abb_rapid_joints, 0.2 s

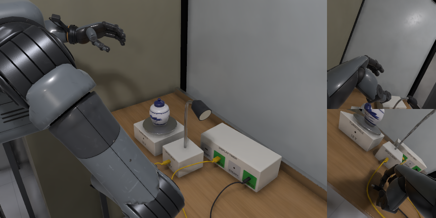R joints 24 34 -94 98 -18 -67 105, 354 -22 20, 0 0 -100, 100 5 0, 0, tips 17 33 107, 25 55 109, 6 44 67, -13 40 60. L joints -52 64 12 138 4 13 110, 412 242 437, 34 -86 -37, -93 -24 -29, 57, tips 17 -10 124, 27 -83 125, 6 -84 125, -16 -84 121. Torso joints 826. Base. Camera 13 -675 766, 46 72 -52, 83 -55 -2
T_ROB_R: MoveAbsJ [23.7,34.3,-93.9,98.0,-18.0,-67.1,104.9], vmax, fine, tool0;
T_ROB_R: g_MoveTo 0.1;
T_ROB_R: Set_thumb [17.3,32.9,107.5];
T_ROB_R: Set_index [24.6,54.9,108.9];
T_ROB_R: Set_middle [5.6,44.0,67.1];
T_ROB_R: Set_ring [-13.3,40.5,59.6];
T_ROB_L: MoveAbsJ [-52.3,63.7,12.3,138.5,3.8,12.6,110.5], vmax, fine, tool0;
T_ROB_L: g_MoveTo 57.1;
T_ROB_L: Set_thumb [16.7,-9.8,123.7];
T_ROB_L: Set_index [26.9,-83.2,124.8];
T_ROB_L: Set_middle [5.6,-83.7,124.6];
T_ROB_L: Set_ring [-15.9,-83.6,121.1];
Set_torso [825.7];
Set_base [0.0,0.0,0.0];

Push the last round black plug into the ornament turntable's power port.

T_ROB_R: MoveAbsJ [23.7,35.3,-93.6,100.0,-17.7,-67.9,104.1], vmax, fine, tool0;
T_ROB_R: g_MoveTo 0.0;
T_ROB_R: Set_thumb [18.1,36.8,106.1];
T_ROB_R: Set_index [24.7,50.6,106.6];
T_ROB_R: Set_middle [5.6,44.0,66.0];
T_ROB_R: Set_ring [-13.2,40.5,58.4];
T_ROB_L: MoveAbsJ [-52.4,63.7,12.3,138.5,3.8,12.6,110.5], vmax, fine, tool0;
T_ROB_L: g_MoveTo 57.4;
T_ROB_L: Set_thumb [16.9,-10.0,123.7];
T_ROB_L: Set_index [26.8,-83.4,124.8];
T_ROB_L: Set_middle [5.6,-83.6,124.6];
T_ROB_L: Set_ring [-16.3,-84.3,121.1];
